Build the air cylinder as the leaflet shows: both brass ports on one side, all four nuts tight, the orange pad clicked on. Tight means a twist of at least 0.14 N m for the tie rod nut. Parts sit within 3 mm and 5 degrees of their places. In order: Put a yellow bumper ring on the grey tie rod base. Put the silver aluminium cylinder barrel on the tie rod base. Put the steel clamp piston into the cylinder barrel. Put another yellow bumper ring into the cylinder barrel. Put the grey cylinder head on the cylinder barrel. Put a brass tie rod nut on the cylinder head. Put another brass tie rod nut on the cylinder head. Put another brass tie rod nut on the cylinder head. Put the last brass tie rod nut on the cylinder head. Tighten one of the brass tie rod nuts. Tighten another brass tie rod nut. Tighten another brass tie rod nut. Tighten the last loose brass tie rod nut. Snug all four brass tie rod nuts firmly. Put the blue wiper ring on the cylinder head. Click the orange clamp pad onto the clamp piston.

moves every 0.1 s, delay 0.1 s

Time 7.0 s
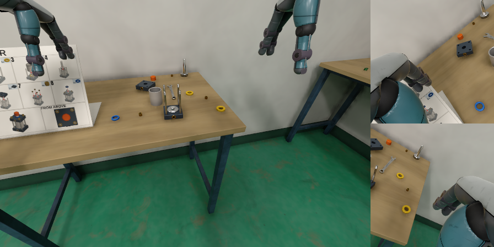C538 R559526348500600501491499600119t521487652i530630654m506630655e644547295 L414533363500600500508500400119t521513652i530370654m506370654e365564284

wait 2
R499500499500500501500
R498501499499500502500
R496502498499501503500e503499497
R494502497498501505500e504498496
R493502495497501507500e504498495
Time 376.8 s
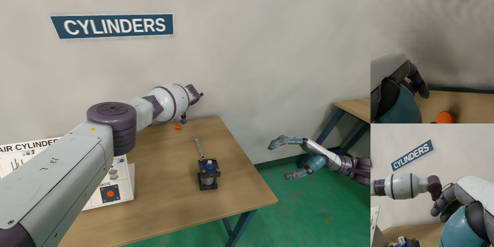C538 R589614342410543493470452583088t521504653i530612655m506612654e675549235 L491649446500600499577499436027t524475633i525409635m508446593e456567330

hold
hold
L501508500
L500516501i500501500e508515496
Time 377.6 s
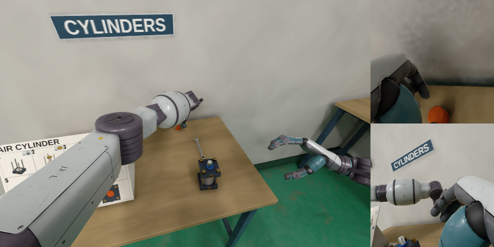C538 R589614342410543493470452583088t521504653i530612655m506612654e675549235 L490658447500600499577500436027t524475633i525409635m508446593e461574329

hold
L500503500
hold
hold
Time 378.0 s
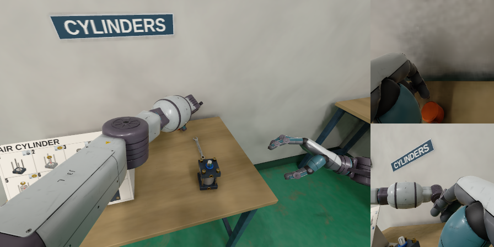C538 R589614342410543493470452583088t521504653i530612655m506612654e675549235 L491661447500600500576500436027t524475633i525410635m508446593e464576328

Lt500498500i500502500
Lt500495500i501505500
Lt500491500i501508500
Lt500489500i501510500
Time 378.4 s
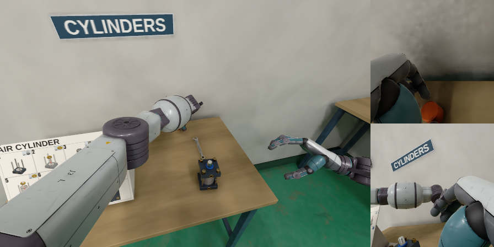C538 R589614342410543493470452583088t521504653i530612655m506612654e675549235 L491662447500600500576500436024t524473633i525412635m508446593e464576328

Lt500491500i501510501
Lt499500500i500499500
Lt500501498i501504497m500500498
Lt501495496i502509495m500501496
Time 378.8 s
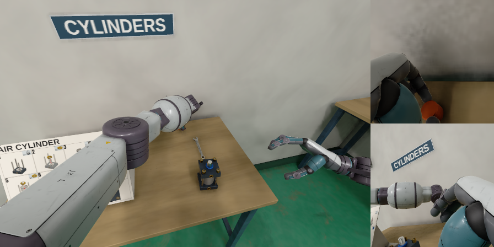C538 R589614342410543493470452583088t521504653i530612655m506612654e675549235 L491661447500600500576500436014t524466634i526418637m508446593e464576328

Lt502491495i502513494
Li501510496m500500496
Lt501488496i502514495m500500496
Lm500500496
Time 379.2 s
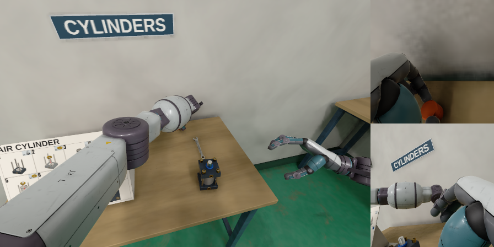C538 R589614342410543493470452583088t521504653i530612655m506612654e675549235 L491662447500600500576500436012t525466632i526420634m508446588e464576328

Lm500500496
Lm500500496
hold
Lm500500497
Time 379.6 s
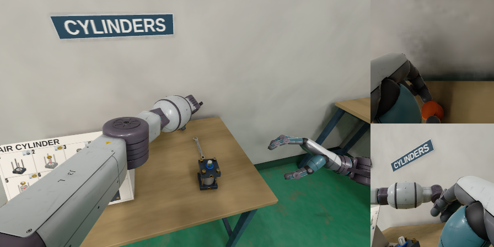C538 R589614342410543493470452583088t521504653i530612655m506612654e675549235 L491662447500600500576500436012t525466633i526420635m509446583e464576328

hold
Lm500499498
hold
L500497500m500498498
L500495500
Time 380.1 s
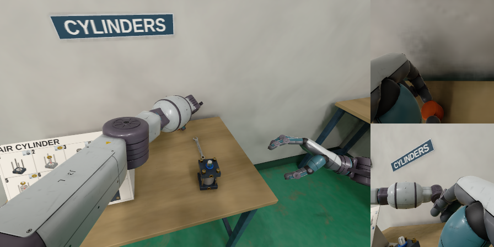C538 R589614342410543493470452583088t521504653i530612655m506612654e675549235 L491662447500600500576500436013t525466633i526420635m509445579e464576328

L500491500
L499488500
L499483500
L499481500
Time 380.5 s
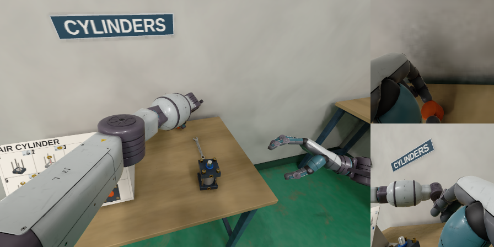C538 R589614342410543493470452583088t521504653i530612655m506612654e675549235 L491658447500600500576500436013t525466633i526420635m509444578e461575328

L500484500
L499489500
hold
hold
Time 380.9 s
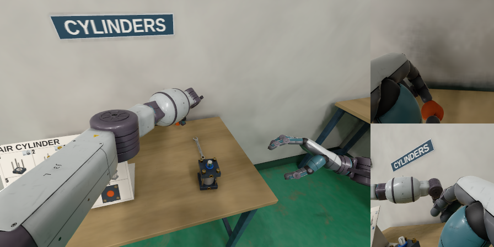C538 R589614342410543493470452583088t521504653i530612655m506612654e675549235 L491652447500600500576500436013t525466633i526420635m509444578e457571330

L501500500
hold
hold
hold
L500494499
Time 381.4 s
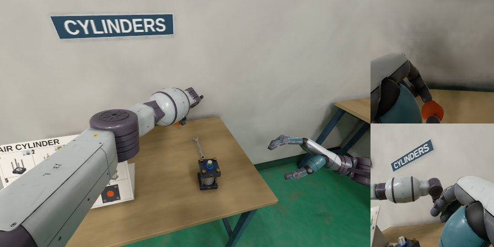C538 R589614342410543493470452583088t521504653i530612655m506612654e675549235 L491652447500600500576500436013t525466633i526420635m509444578e457571330

L501489496
L505486488500503500500
L509489476500506500500e460490502
L513488463500509500500e450489500
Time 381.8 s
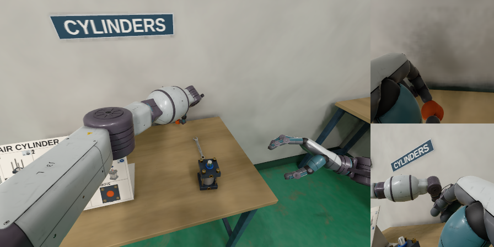C538 R589614342410543493470452583088t521504653i530612655m506612654e675549235 L491649446500600500576500435013t525466633i526420635m509444578e452569330

L517486453499511500500e449488498
L520483448499512499500e454489496
L521484446498513499500e461490495
L521484447498513499500e467490495
